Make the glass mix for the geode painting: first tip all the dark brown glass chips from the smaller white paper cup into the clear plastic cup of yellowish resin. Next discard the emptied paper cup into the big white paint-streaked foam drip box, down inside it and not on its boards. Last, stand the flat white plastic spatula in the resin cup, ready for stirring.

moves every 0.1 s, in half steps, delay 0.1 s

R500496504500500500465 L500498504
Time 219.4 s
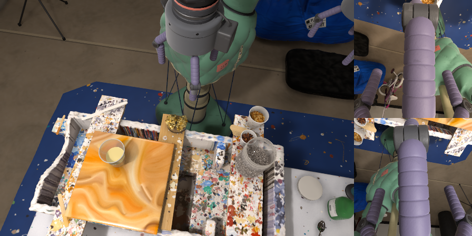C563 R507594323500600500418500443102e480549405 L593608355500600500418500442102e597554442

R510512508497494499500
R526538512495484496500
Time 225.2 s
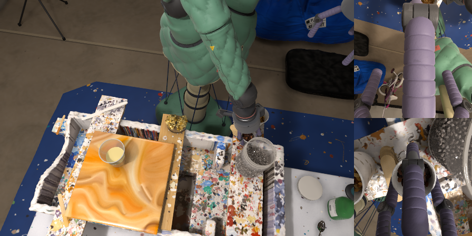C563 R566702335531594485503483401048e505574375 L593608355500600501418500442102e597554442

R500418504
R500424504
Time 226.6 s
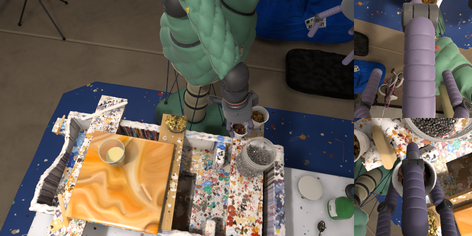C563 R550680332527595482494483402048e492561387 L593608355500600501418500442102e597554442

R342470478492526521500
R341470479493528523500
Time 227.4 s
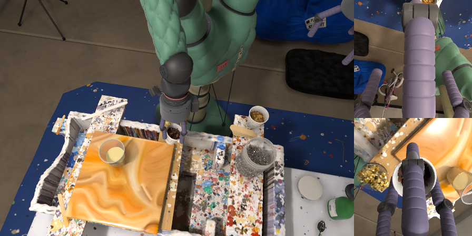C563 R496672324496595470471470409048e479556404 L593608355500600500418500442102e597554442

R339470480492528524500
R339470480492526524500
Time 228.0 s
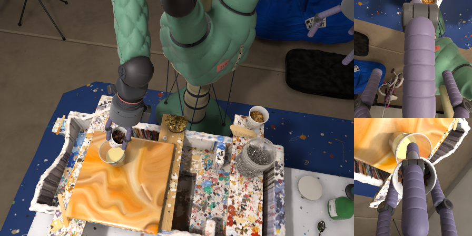C563 R457666318466589469460457419048e477556406 L593608355500600500418500442102e597554442

R420514493497518568500
R434514492497516568500
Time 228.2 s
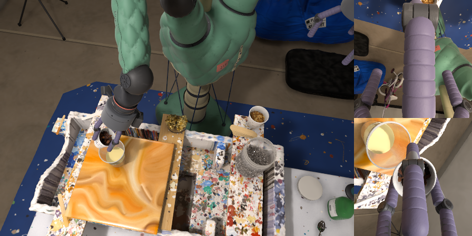C563 R450667318454584471462452421048e477559403 L593608355500600500418500442102e597554442

R450510491497512559500
R462506493498510546500
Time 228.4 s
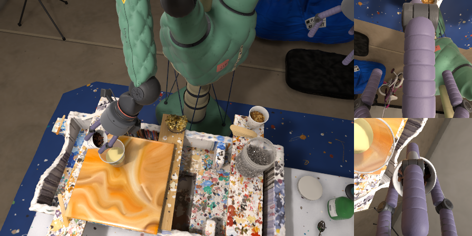C563 R442669317434570474470443423048e477564397 L593608355500600500418500442102e597554442

R479502497499506529500
hold
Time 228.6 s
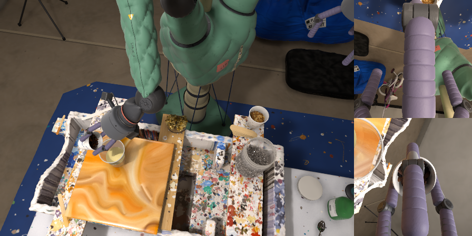C563 R439670316425561476475439424048e478568392 L593608355500600501418500442102e597554442

R498496504499500506500
R500496504
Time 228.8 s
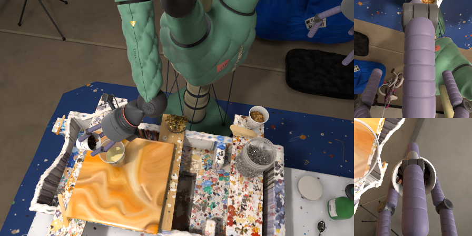C563 R438670316422558476477439424048e478570390 L593608355500600501418500442102e597554442

hold
hold
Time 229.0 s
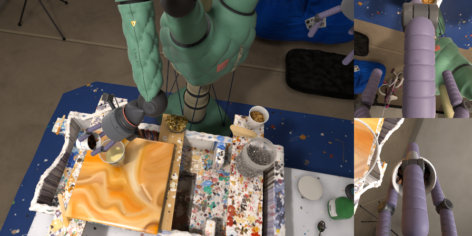C563 R438670316422558476477438425048e478570390 L593608355500600500418500442102e597554442

hold
hold
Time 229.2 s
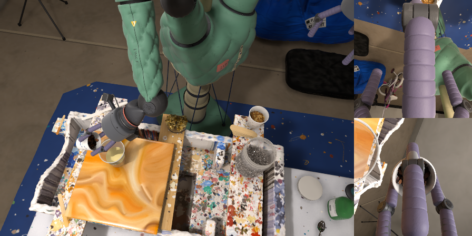C563 R438670316422558476477438425048e478570390 L593608355500600500418500442102e597554442

R513500501499500510500
R522504501501500521500
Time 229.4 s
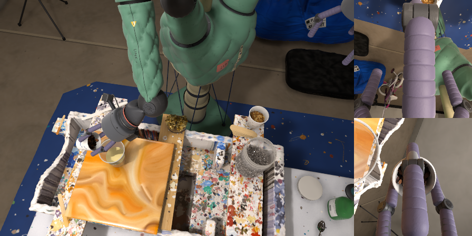C563 R438670316422558476477438425048e478570390 L593608355500600501418500442102e597554442

R524510501503500531500
R519512500504500540500
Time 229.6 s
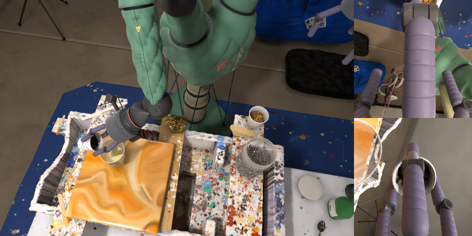C563 R441671316418553476481437424048e479572388 L593608355500600500418500442102e597554442

R513512501503500546500
R510508501502500548500
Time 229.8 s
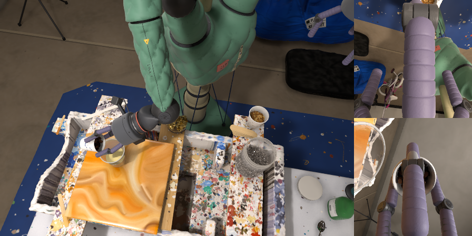C563 R442672315413543477489437423048e480575383 L593608355500600500418500442102e597554442

R509504504504500547500
R511502503503500546500
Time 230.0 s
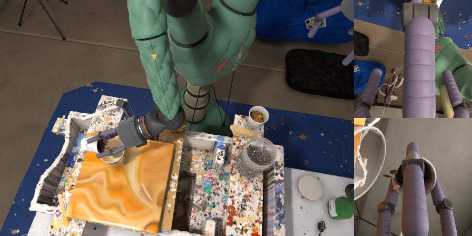C563 R442673315408531477498436423048e482581378 L593608355500600500418500442102e597554442

R511498503503500543500
R511498503501500539500
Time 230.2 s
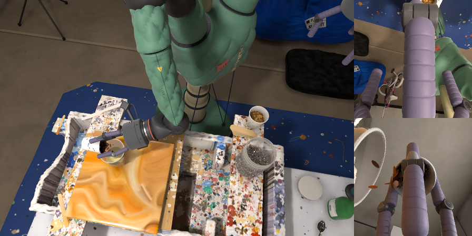C563 R443674315404519478506437422048e484587373 L593608355500600500418500442102e597554442

R509496504502500537500
R509494504502500534500
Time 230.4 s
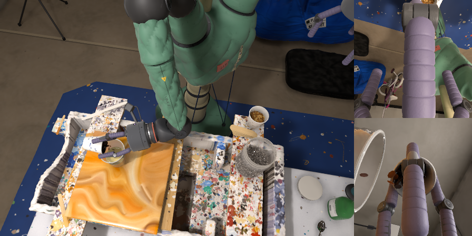C563 R444674315403508478513439422048e485592369 L593608355500600500418500442102e597554443

R509494504502500534500
R508492502504500533500
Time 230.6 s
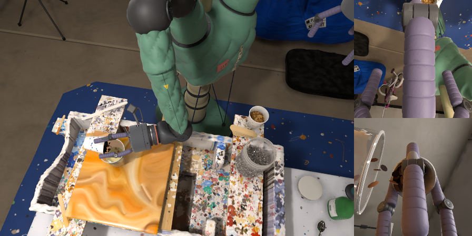C563 R445674315402498478519441421048e486596367 L593608355500600500418500442102e597554443

R508492502503500531500
R507492503503500531500
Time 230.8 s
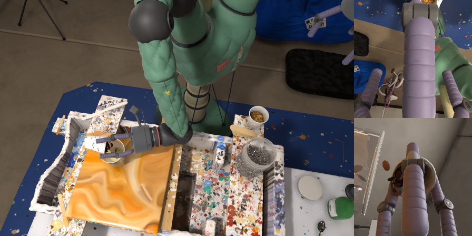C563 R446673315403489478524444421048e486601364 L593608355500600500418500442102e597554443

R507492503502500529500
R507490503502500529500e500550488
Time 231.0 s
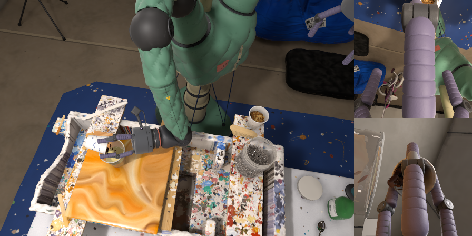C563 R446673315404481478529447420048e486604363 L593608355500600500418500442102e597554443

R508490502501498528500e506556520
R507490503500498523500e512560549
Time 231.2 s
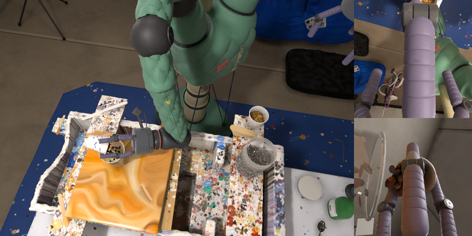C563 R447672315406473478533450420048e486608361 L593608355500600500418500442102e597554443

R505488504501500521500e516562568
R505488504501500521500e517566565
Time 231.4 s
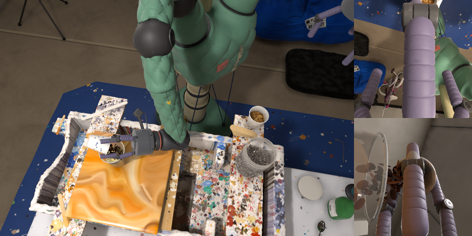C563 R447672315408467477537453420048e487613365 L593608355500600501418500442102e597554443

R507488503501500521500e517562560
R505490504501500516500e512548542
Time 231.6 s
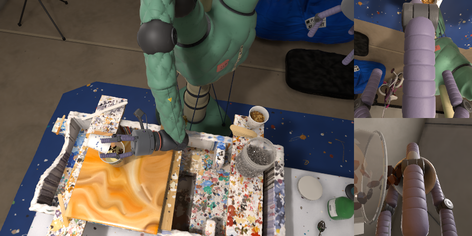C563 R448671315410461478539455420048e488618371 L593608355500600501418500442102e597554443

R503492505501500509500
R500494504
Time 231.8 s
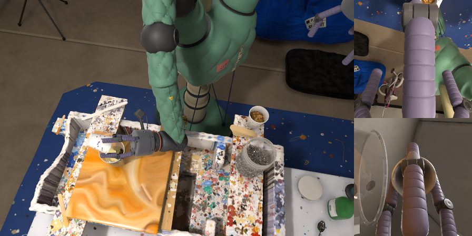C563 R448671315412458478541457420048e489623375 L593608355500600501418500442102e597554442

hold
hold
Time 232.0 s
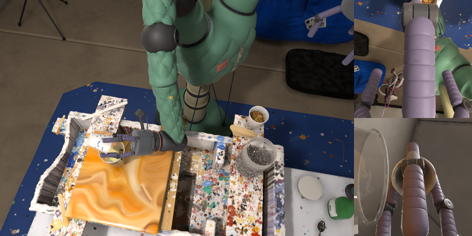C563 R448671315413457477542458419048e490624376 L593608355500600501418500442102e597554442

hold
hold
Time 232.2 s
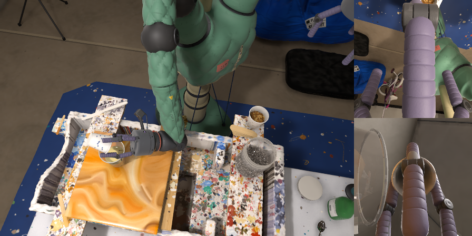C563 R448671315413457477542458419048e490624376 L593608355500600501418500442102e597554442

hold
hold
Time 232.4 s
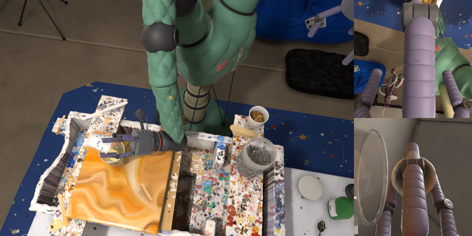C563 R448671315413457477542458419048e490624376 L593608355500600501418500442102e597554442

hold
hold
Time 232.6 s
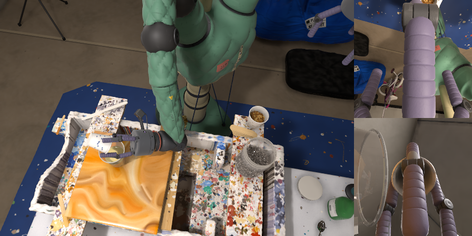C563 R448671315413457477542458419048e490624376 L593608355500600501418500442102e597554442

hold
hold
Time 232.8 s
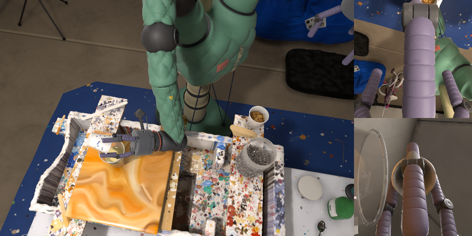C563 R448671315413457477542458419048e490624376 L593608355500600501418500442102e597554442

R502496503501500497500
R500492504499500487500e503476501
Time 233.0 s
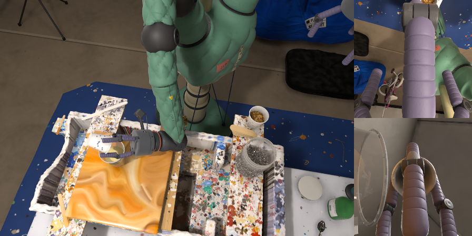C563 R448671315413457477542458419048e490624376 L593608355500600501418500442102e597554442

R499488503497500473500e503448501
R499482503496500455500e503414505
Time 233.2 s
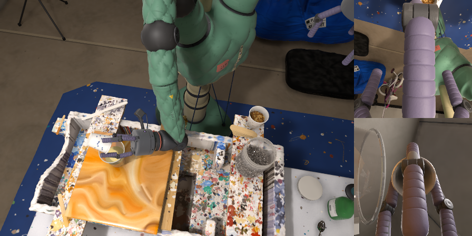C563 R448670315411460477540456419048e490623376 L593608355500600501418500442102e597554442

R502478503492500441500e503392508
R511478503486504436500e504388514
